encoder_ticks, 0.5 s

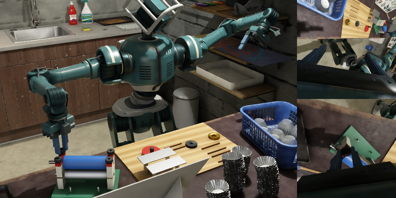R joints 79 85 -70 91 -91 99 157, 395 -527 148, 0 0 -100, -48 88 0, 25. L joints 55 113 -32 101 148 -103 11, 264 420 346, 10 -61 -79, -2 -79 61, 110. Torso joints 389. Base. Camera 1522 -715 851, -82 39 -42, 43 90 0
2948,3013,1246,3081,1013,3170,3833,25,2675,3334,1688,3194,3728,879,2171,110,389,0,0,2048

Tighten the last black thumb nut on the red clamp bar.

2946,3013,1248,3081,1013,3169,3870,0,2675,3334,1688,3194,3728,879,2171,110,389,0,0,2048
